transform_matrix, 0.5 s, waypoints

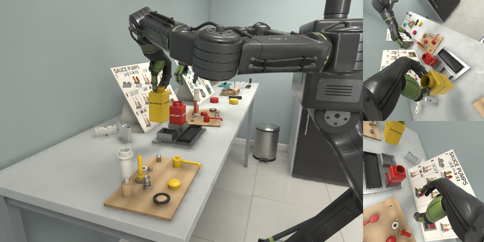R 534 -206 195, 6 -7 -100, 75 66 0, 55, tips 15 12 125, 24 82 125, 7 82 125, -10 40 66, -22 39 59. L 547 114 226, 19 -4 -98, 18 98 -1, 32, tips 15 -24 124, 24 -71 125, 6 -70 125, -10 -42 56, -22 -42 51. Base. Camera 232 896 372, 27 -91 -31, -96 -29 0
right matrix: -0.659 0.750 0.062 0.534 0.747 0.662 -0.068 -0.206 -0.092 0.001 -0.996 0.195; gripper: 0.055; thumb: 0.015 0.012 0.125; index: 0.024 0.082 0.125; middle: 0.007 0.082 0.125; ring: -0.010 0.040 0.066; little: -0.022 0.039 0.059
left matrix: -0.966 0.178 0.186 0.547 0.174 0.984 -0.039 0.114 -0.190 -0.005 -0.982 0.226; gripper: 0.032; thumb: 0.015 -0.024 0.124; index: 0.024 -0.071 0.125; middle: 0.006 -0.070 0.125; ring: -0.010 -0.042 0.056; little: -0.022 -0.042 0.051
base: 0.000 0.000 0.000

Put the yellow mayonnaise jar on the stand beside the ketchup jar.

right matrix: -0.703 0.711 0.003 0.530 0.711 0.703 0.001 -0.359 -0.002 0.003 -1.000 0.184; index: 0.024 0.083 0.125; little: -0.022 0.039 0.060
left matrix: -0.966 0.178 0.188 0.543 0.173 0.984 -0.041 0.049 -0.192 -0.007 -0.981 0.186; gripper: 0.017; thumb: 0.018 -0.050 0.116; index: 0.022 -0.057 0.121; middle: 0.005 -0.057 0.120; little: -0.021 -0.041 0.051
